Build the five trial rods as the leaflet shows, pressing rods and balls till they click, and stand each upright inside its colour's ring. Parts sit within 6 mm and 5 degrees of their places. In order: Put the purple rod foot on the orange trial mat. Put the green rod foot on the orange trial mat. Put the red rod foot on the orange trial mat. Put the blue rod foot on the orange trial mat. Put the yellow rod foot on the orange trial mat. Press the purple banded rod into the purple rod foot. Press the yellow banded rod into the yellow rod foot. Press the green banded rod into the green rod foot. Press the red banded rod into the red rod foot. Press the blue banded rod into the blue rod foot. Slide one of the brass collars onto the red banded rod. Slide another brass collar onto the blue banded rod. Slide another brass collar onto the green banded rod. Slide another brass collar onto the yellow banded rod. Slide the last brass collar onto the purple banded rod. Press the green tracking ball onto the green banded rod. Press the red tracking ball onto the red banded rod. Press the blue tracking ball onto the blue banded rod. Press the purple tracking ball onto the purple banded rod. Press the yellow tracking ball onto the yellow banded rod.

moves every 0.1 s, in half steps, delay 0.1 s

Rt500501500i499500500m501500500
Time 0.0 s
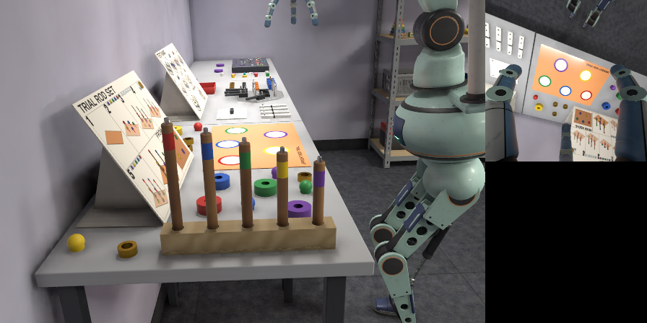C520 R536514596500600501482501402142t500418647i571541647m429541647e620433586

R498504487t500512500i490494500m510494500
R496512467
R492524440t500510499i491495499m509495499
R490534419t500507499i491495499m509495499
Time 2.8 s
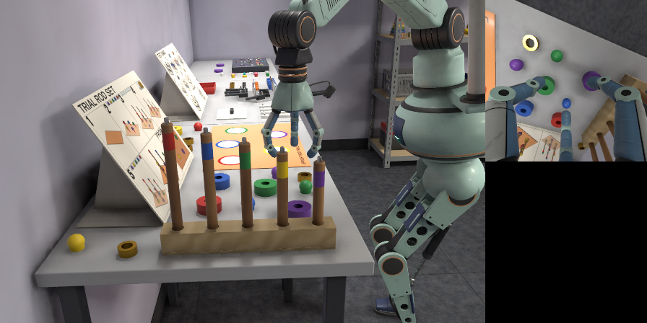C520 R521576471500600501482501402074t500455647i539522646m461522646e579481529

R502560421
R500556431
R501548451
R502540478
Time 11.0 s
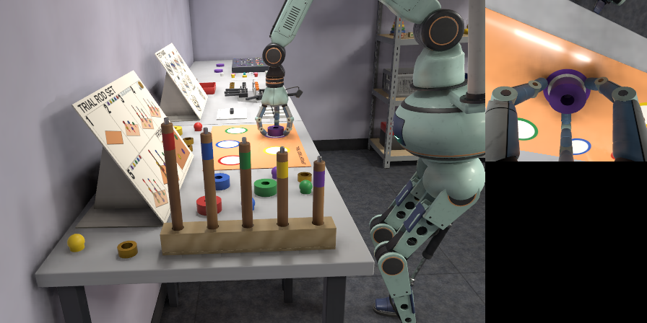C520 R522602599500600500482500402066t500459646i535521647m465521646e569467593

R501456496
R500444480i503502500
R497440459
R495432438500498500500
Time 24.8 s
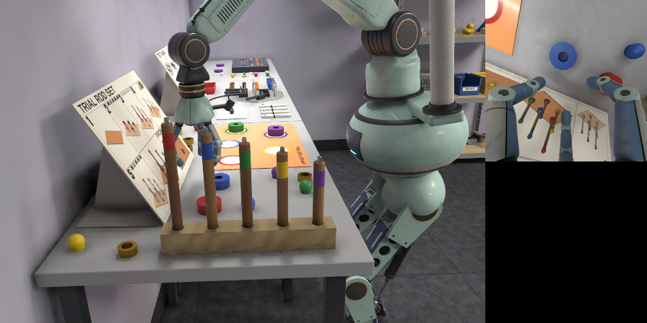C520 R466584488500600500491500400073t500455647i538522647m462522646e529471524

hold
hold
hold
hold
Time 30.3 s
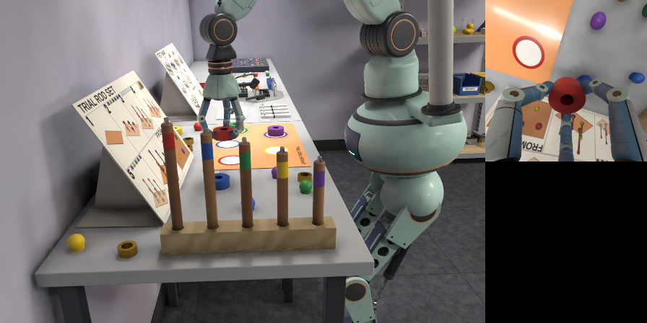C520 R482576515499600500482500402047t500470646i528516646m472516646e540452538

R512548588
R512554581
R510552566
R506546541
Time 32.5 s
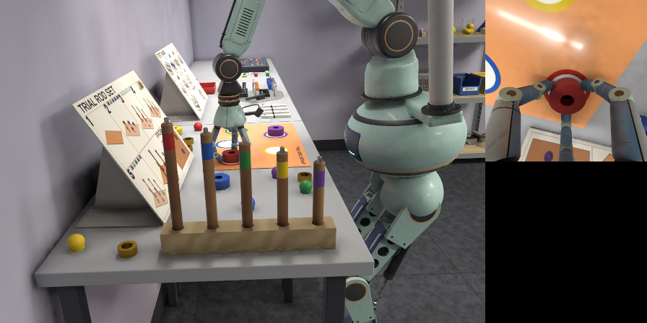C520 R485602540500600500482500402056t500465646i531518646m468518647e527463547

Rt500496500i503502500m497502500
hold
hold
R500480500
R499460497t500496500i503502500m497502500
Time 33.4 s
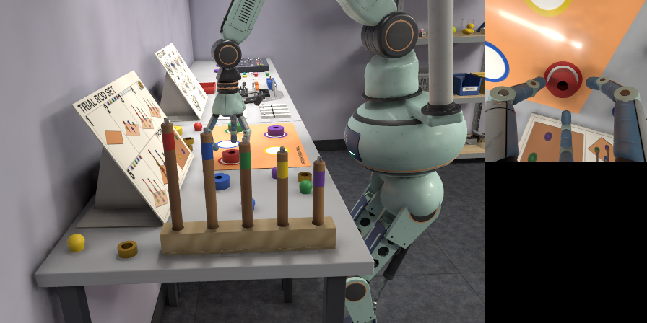C520 R485591537500600500482500402073t500456646i538522646m462522646e533456546

R487436425
R487448420
R483466413
R483486408
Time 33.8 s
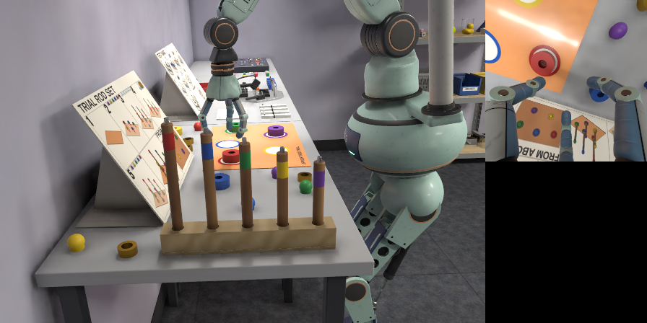C520 R482577522500600501482501402074t500455646i539522646m461523646e539452541

R484516411
R484540417
R486560433
R492570452
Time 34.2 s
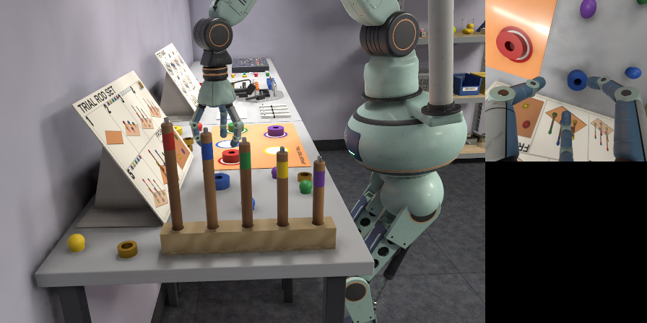C520 R479579503500600501482501402074t500455646i539522646m461523646e536458531

R496562475
R498546493
R500524500
hold
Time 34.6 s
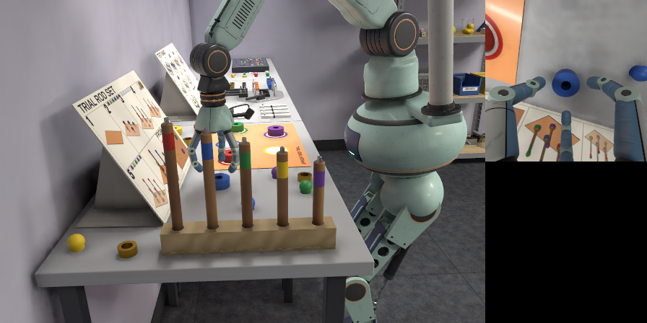C520 R478592496500600501482501402074t500455646i539522646m461523646e530467525

hold
hold
hold
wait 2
R500516500
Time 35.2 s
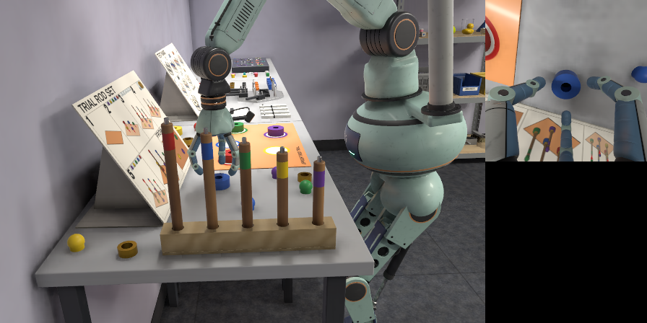C520 R478593496500600500482500402074t500455646i539522646m461523646e529467525

R500530500t500505500i496497500m504497500
R499534502i493496499m507496499
R499528502i497498500m503498500
R500526500t500508498i491495498m509495498
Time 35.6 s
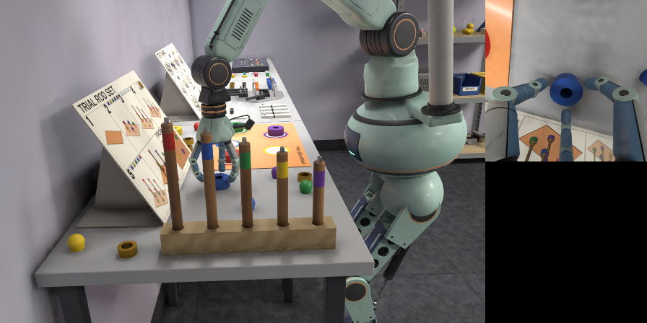C520 R477598496500600500482500402066t500459646i535520646m465521646e528470524

R500520500t500501500i501500500m499500500
R500512500t500498501i502501501m498501501
hold
R500500500
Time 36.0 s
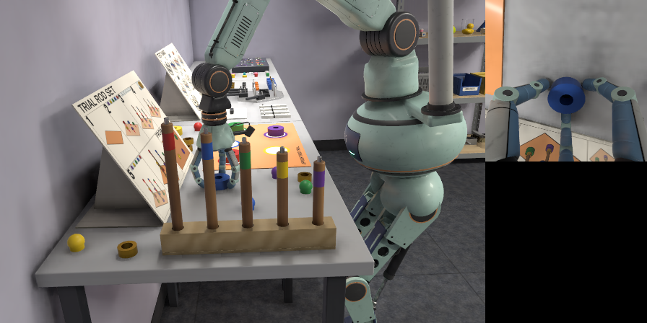C520 R477602496500600500482500402062t500461647i534519646m466519646e526473524

Rt500506500i495497500m505497500
Rt500503499i497499499m503498499
Rt500510498i488493497m512493497
Rt500505500i496498500m504498500
Ri501500501m499501501
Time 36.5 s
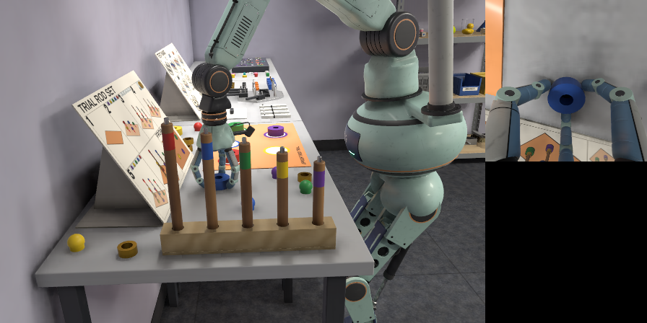C520 R477602496500600500482500402052t500466646i529517646m470517646e526473524

Rt500504499i493496498m507496498
Rt500513495i482490493m519490493
Rt500520492i473485487m528484487
hold
Rm526486488
hold
Rm526487488
hold
R502498501
R501484503
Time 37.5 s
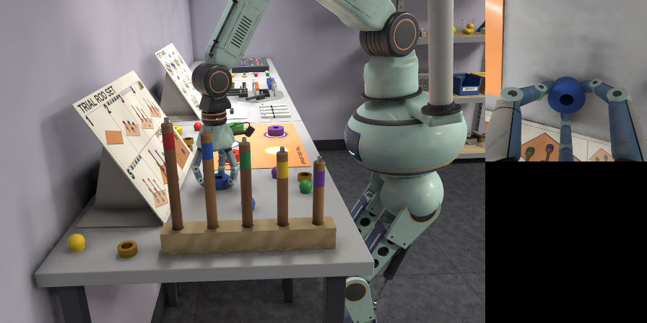C520 R477602496500600500482500402047t500469646i527516646m472515646e526473524

R501466509
R502456530
R504450557
R506444577
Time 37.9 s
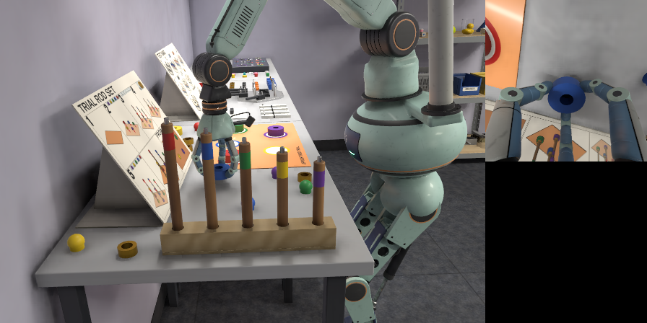C520 R478596501500600500482500402047t500469646i528516646m473515646e528468526

R508440588
R509442591
R508446593
R507452596
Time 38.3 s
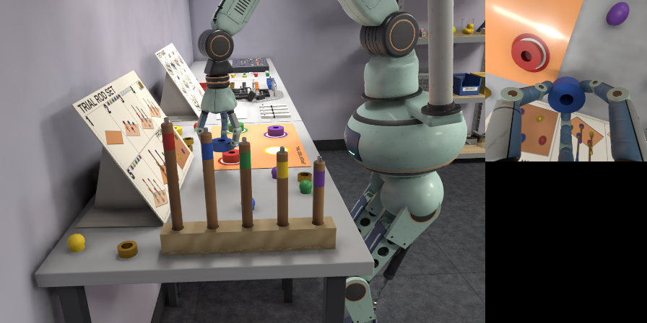C520 R480583520499600500482500402047t500469646i528515646m473515646e534457538

R507460601
R506474605
R504492604
R503512606
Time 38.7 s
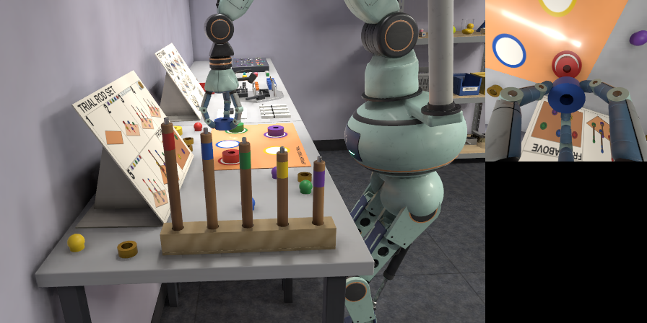C520 R481577542500600500482500402047t500469646i528515646m473515646e540450549

R502526605
R501540601
R501546596m526488488
R500548585
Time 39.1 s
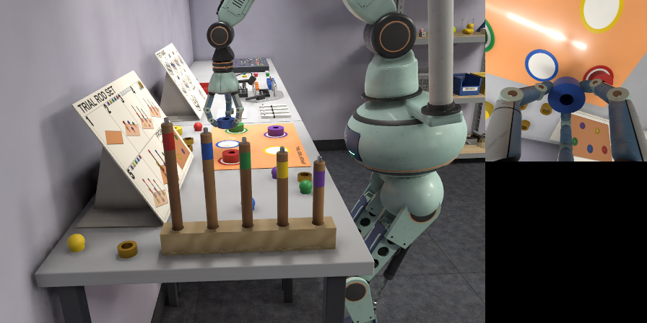C520 R482584564500600500482500402047t500469646i528515646m473515646e537453558

R500548570
R500544545
R499534519
R500518504
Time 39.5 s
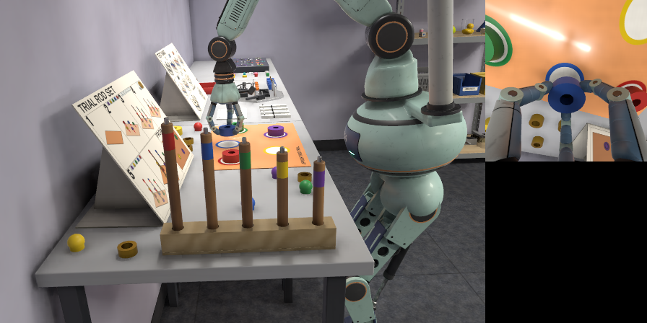C520 R482594577500600500482500402047t500469646i528515646m473516646e531459566

hold
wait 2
Ri473487488
hold
hold
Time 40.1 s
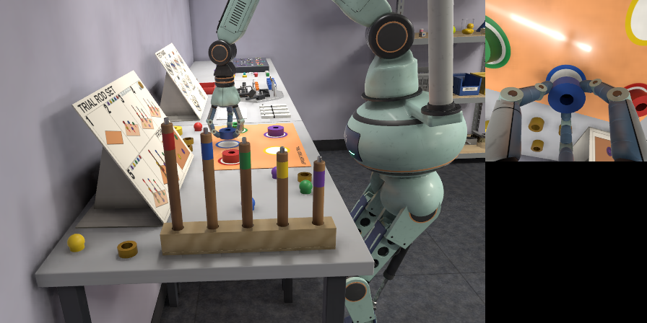C520 R482596578500600500482500402047t500469646i528516646m473516646e529461567

R500514500
R497528501
R497530501
R500522500t500514495i479490491m520491492
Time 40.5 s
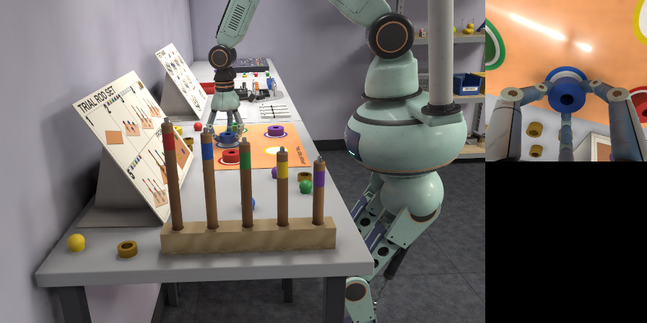C520 R481600578500600500482500402047t500469646i528516646m473516646e527463567

Rt500505499i493496498m507497498
Rt500499500i501500500m499500500
Rt500497500i503502500m498501500
Rt500495500i504502500m496502500
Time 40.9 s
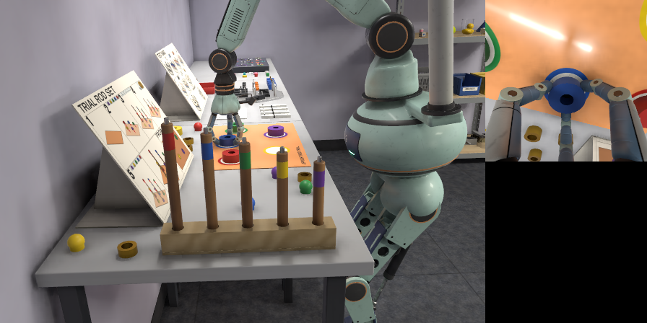C520 R481602578500600500482500402051t500467646i529516646m471516646e526465567

Rt500492500i506504500m493504500
hold
Rm497502500
hold
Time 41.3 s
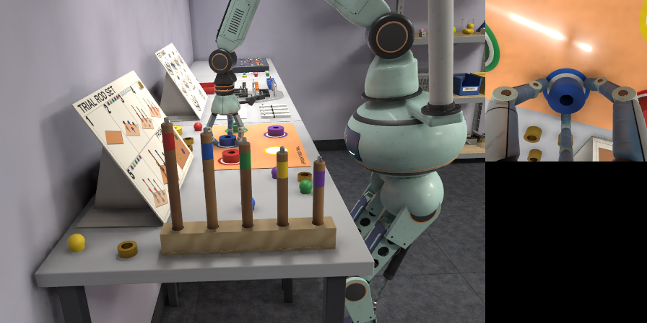C520 R481602578500600500482500402065t500460646i535520646m465520646e526465567

Ri500500501
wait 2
R500480500
R497458503t500496501i504502500m496502501
R483444511
R469440520m497502500
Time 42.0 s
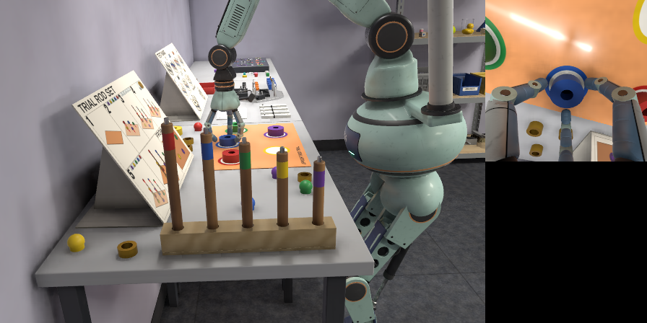C520 R481597578500600500482500402067t500458646i536521647m464521646e528462567

R453434529t500499500
R439428537
R433430543
R429438548
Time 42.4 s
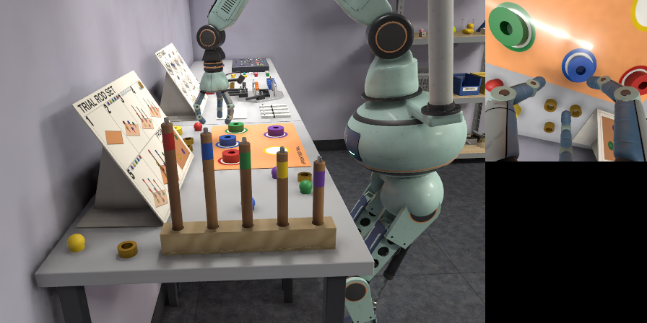C520 R473585583500600501482501402074t500455647i539522647m461522647e531459568

R422452554
R420466560499500502500
R419488562
R419508562
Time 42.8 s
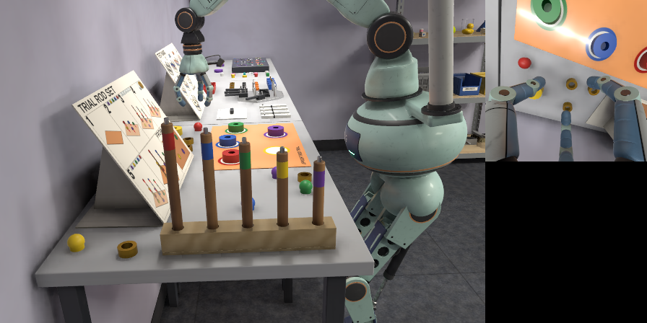C520 R455572596500600500482500402074t500455647i539522647m461522647e527465574

R422532561
R429554559
R441572549
R454578536
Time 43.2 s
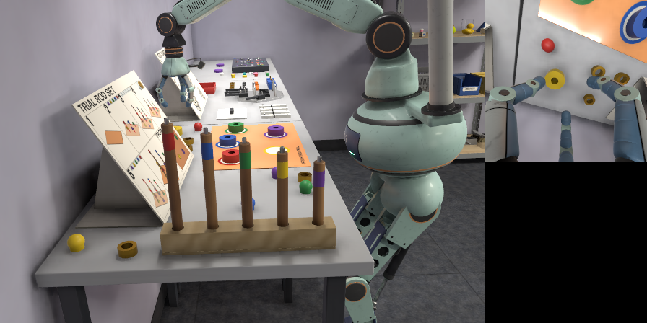C520 R439577609501600500482500402074t500455647i539522647m461522647e516486581

R473570520
R489554507
R497528501
hold
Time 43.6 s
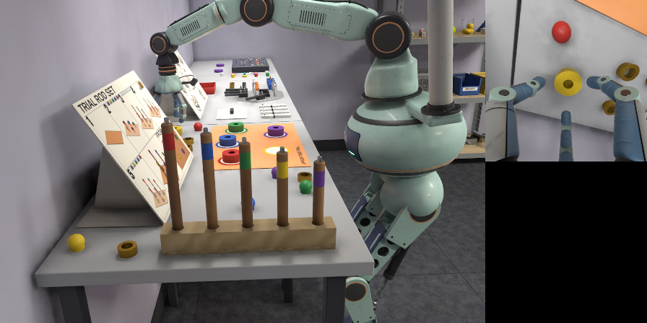C520 R433591614500600500482500402074t500455647i539522647m461522647e511504585

hold
hold
hold
hold
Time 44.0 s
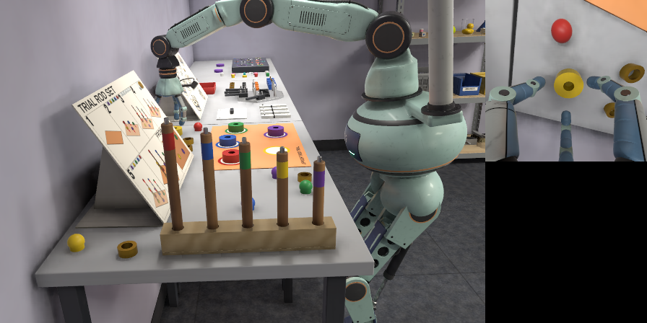C520 R433593614500600500482500402074t500455647i539522647m461522647e511504585

hold
R503514497
R507526494t500505500i496498500m504498500
R504532495t500506499i493496499m507496499
R503532497t500504500i496498500m504498500
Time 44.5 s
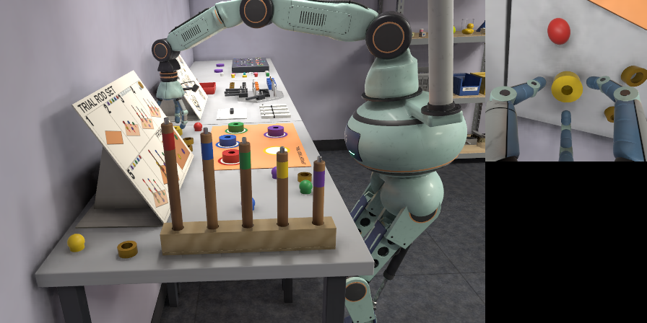C520 R433596613500600500482500402070t500458647i537521647m463522646e511504585

R500528500t500508498i490495498m509495498
R500520500t500500501i501500500m499500500
R500510500t500498500
R500504500i504502501m496502501
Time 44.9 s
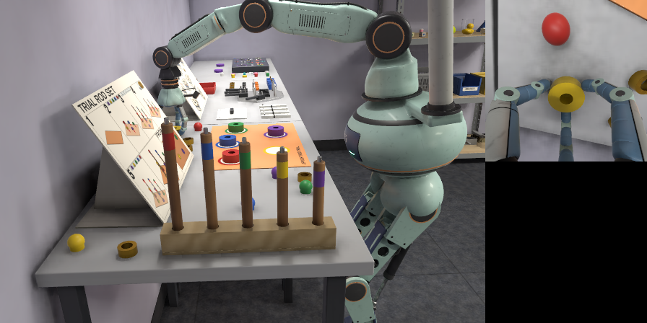C520 R434602613500600500482500402058t500462646i532518646m468518646e510508585

hold
Rt500512500i490495500m510495500
Rt500505499i493496498m507497499
Rt500502500i497498500m503499500
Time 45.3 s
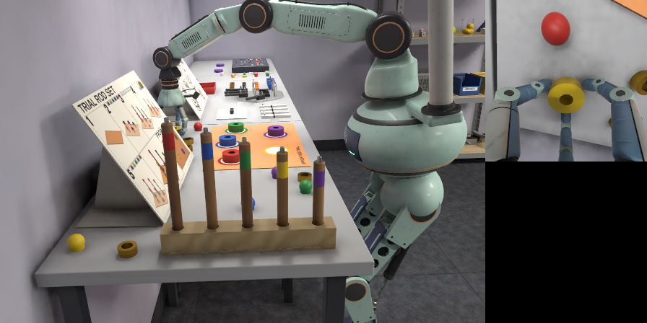C520 R434602613500600500482500402059t500463646i532518647m467519646e510508585

Rt500502500i498499500m501499500
Rt500511497i487493496m512493496
Rt500519494i477487491m522487491
Rt500523491i473484486m527485487
Rt500522492
Ri474485487
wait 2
R503480499
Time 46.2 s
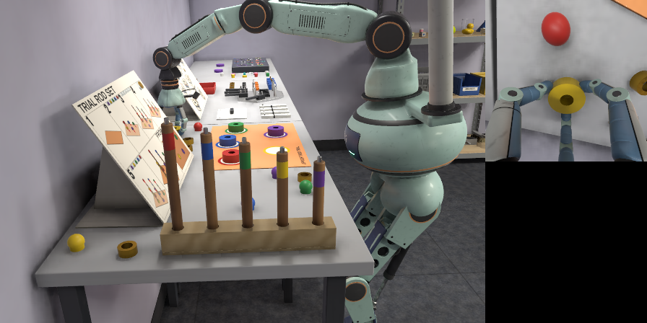C520 R434602613500600500482500402047t500468646i527516646m473516646e510508585

R506460496
R523438485
R542426473
R559424462
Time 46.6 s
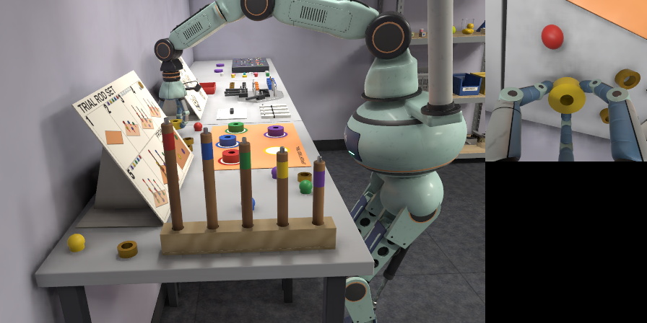C520 R437593611499600500482500402047t500468646i527516646m473516646e512499584

R572438456
R580458451
R587474449
R592492449
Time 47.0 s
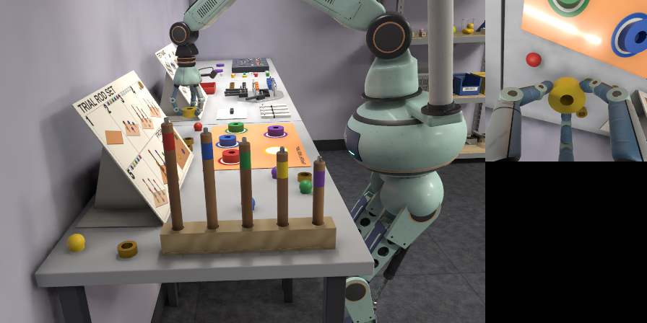C520 R453582601499600501482500402047t500468646i527516646m473516646e521475578

R590506452
R593514451
R588516454
R571514463
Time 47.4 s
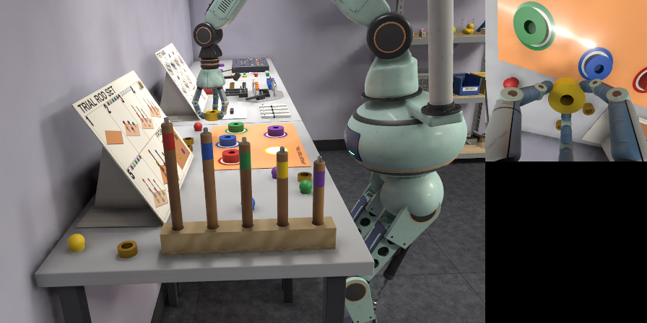C520 R472584591499600500482500402047t500468646i527516646m473516646e530461572

R548510475
R522504487
R508500495
hold
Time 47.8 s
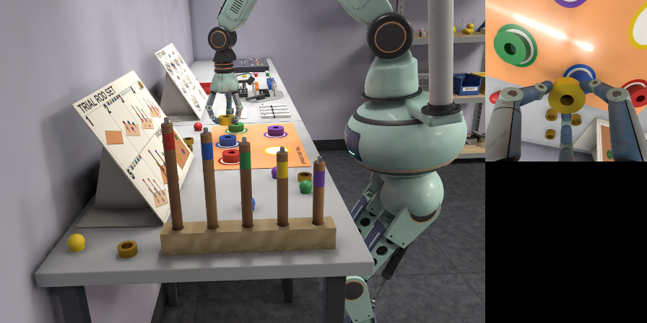C520 R481586586499600500482500402047t500468646i527516646m473516646e534456570

hold
B499500500
B494504500
B486512500
B477521499
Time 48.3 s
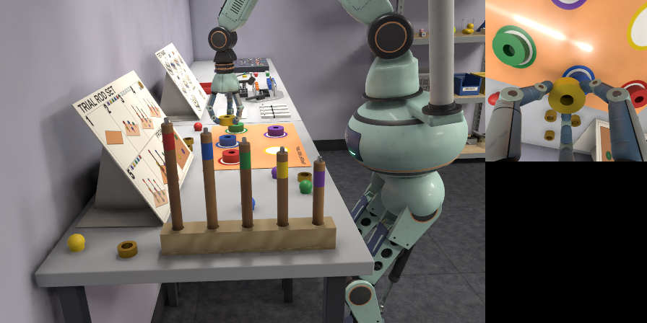C520 R482587586500600500482500402047t500468646i527516646m473516646e535456569

B470527499
B467530499
B467529499
B472525499
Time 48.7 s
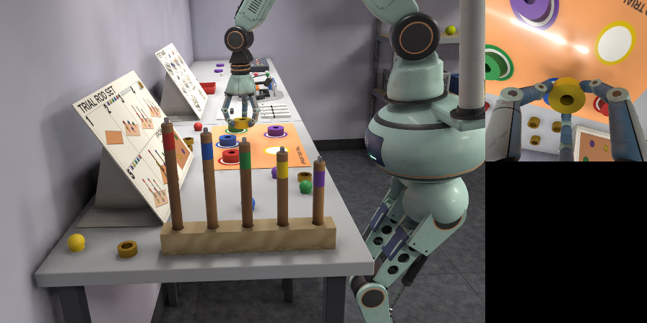C520 R496586573500600500482500402047t500468646i527516646m473516646e547456559

B479519500
B489510500
hold
hold
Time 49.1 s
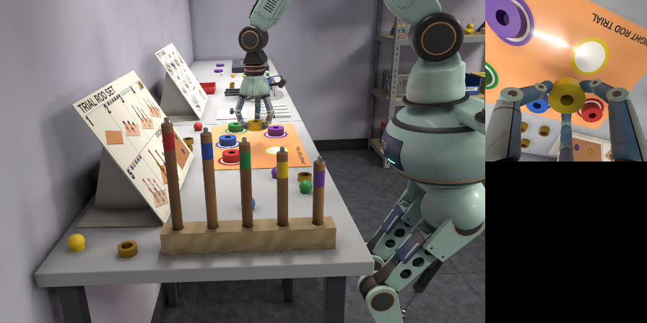C520 R504586566499600500482500402047t500468646i527516646m473516646e556456550

hold
hold
hold
hold
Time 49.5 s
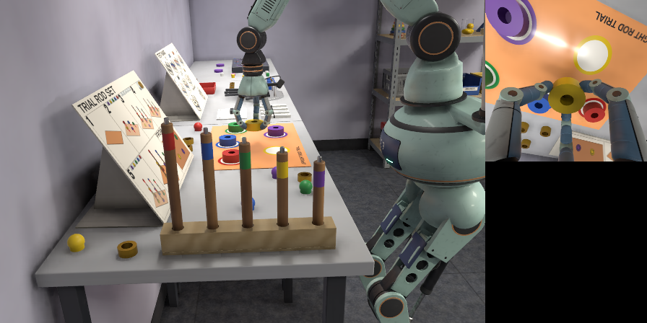C520 R503586567500600500482500402047t500468646i527516646m473516646e556456551

hold
R517508489
R537518480
R553528471
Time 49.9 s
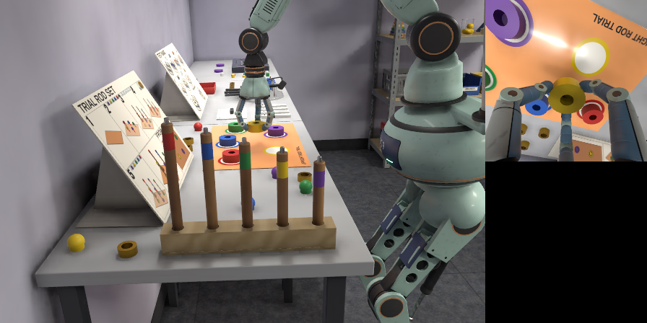C520 R506588565500600500482500402047t500468646i527516646m473516646e556456550

R559532466
R554528469i473486487
R541520477
R521510489
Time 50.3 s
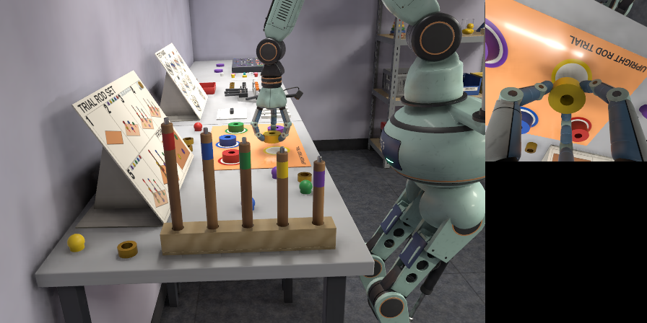C520 R517595559499600500482500402047t500469646i527516646m473516646e557455548

R508502496
hold
hold
R500498500
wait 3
R502514501
